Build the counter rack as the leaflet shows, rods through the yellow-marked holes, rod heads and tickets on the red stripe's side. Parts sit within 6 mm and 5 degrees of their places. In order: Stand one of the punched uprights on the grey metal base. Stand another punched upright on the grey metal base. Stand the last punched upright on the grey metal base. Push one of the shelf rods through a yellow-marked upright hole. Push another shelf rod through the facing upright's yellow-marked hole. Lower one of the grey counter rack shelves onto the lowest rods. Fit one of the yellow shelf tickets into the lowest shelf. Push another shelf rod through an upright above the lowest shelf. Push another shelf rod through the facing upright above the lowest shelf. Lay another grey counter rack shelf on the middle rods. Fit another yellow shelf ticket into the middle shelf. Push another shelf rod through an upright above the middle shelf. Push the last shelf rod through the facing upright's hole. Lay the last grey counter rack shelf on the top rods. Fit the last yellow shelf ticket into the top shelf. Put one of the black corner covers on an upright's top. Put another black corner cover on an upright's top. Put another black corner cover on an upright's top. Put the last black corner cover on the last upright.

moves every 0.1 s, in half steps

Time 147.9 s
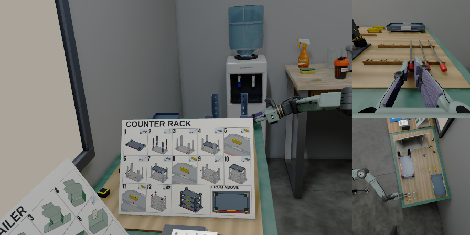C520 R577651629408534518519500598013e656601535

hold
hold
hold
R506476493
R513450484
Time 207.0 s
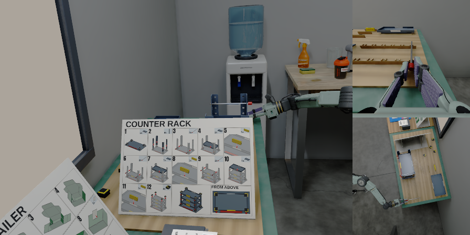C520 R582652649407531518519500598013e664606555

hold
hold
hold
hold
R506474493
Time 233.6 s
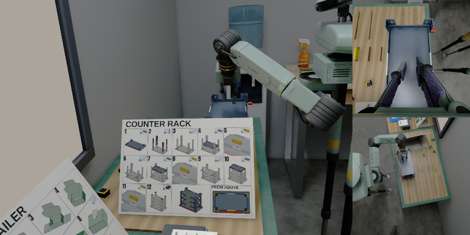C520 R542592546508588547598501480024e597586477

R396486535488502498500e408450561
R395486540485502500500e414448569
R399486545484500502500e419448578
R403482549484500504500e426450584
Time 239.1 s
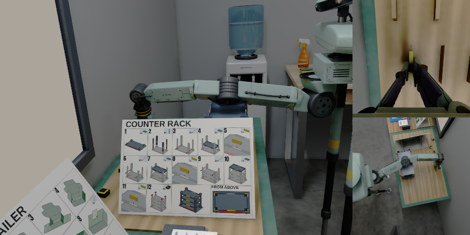C520 R457650586504598521598500481008e542588551

hold
hold
R502474499
R507448497
R524432490499502503500
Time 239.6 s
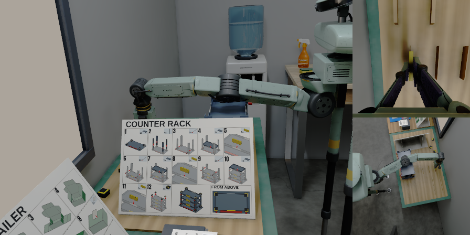C520 R457644586504598520598500481008e542585550

R543428483500502504500e532432425
R566424476500504506500e545438392
R583424471499506507500e554452381
R589422469499506507500e558472386
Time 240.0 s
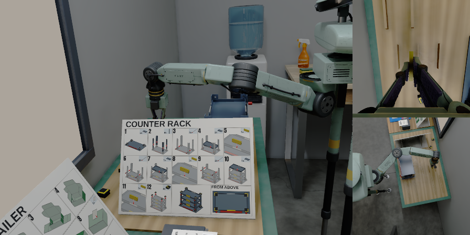C520 R473626580497598519597507478008e552571529

R589422469500506506500e552492399
R590426466500504504500e549512407
R594432465501502502500e540530417
R597436461502500499500e545526424
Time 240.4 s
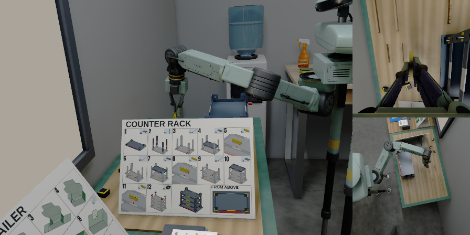C520 R493610573493598519596512476008e564572508

R599440458504498499500e557502432
R601440457503496497500
R602440459503496497500
R602444459503498497500
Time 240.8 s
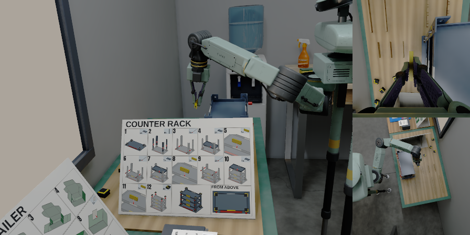C520 R515597564492598521597513479008e578570494

R601450457503498497500
R603464456503498497500
R604484458504498499500
R609504454e593526448
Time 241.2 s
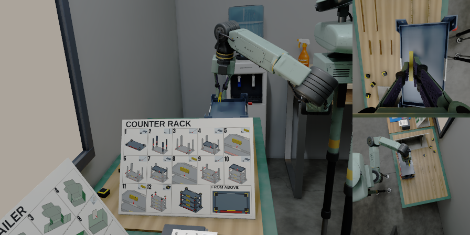C520 R538591555491597522597514481008e596570483

R605520456502498499500e604524454
R595526462e597528461
R580524468e576534469
R551516477e546528481
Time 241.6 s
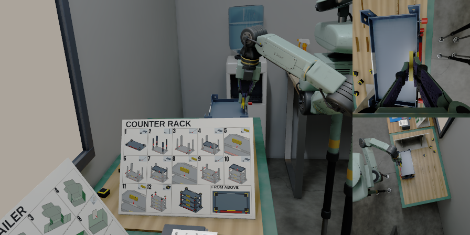C520 R557596547490597523597515482008e617577474

R527508487e523520488
R510504494502500499500e511510496
hold
R500500500
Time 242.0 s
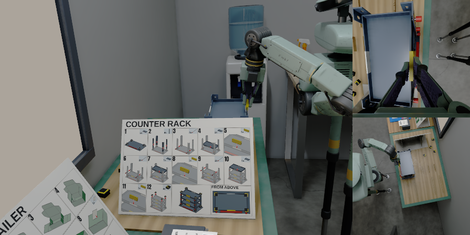C520 R559597546490597523597514482008e621579473

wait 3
R500502500
R499506498
R499510498
R498508501
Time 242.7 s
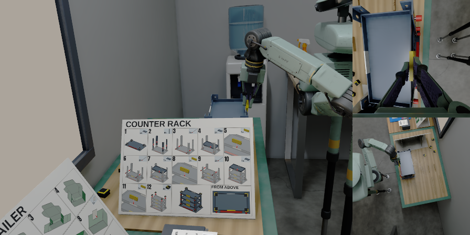C520 R559598546490597524597514482008e621580473

R496504501
R494502500498500494500
R491500499497500486500
R490500502495500483500
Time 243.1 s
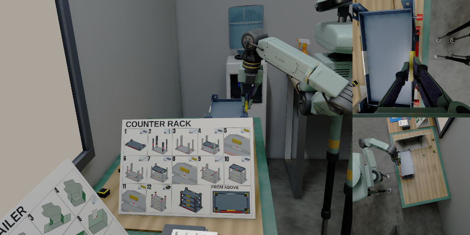C520 R558599546495597523598509482008e618578474

R493504503496500484500
R494508502498500490500
R497510499500500494500
R499508498
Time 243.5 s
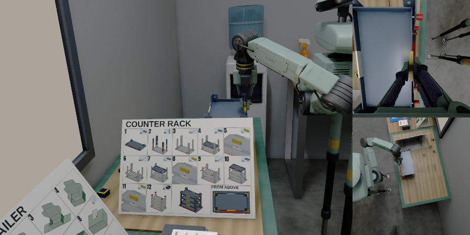C520 R557600546504598521598500482008e613576475

R504508499
R506510500
hold
R500500500
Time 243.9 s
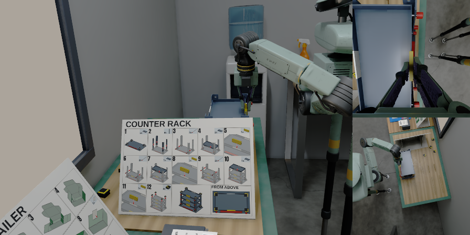C520 R558601546504598521598500482008e614577475

R498500501
hold
hold
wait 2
R500500500500500500515
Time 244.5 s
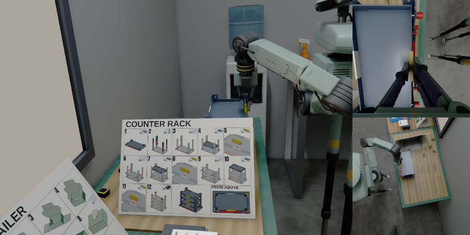C520 R558601546504598521598500482008e614577475

R500500500500500500510
hold
hold
R499498498
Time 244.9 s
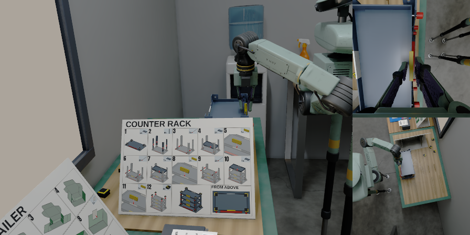C520 R558601546504598521598500482019e614577475

R493476492504500499500
R484450483510500498532
R467432472526500494500
R449424460540500488500e481508501
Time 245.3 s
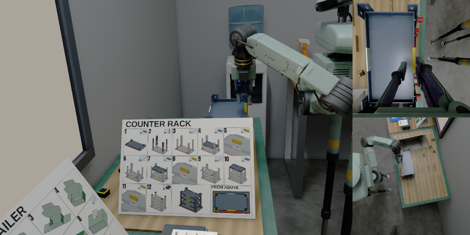C520 R554592543506595530598500482026e612577475

R434428453550500484500e474502506
R421436454552498484500e454514508
R409468467540492482500e432518514
R396502483526486479500
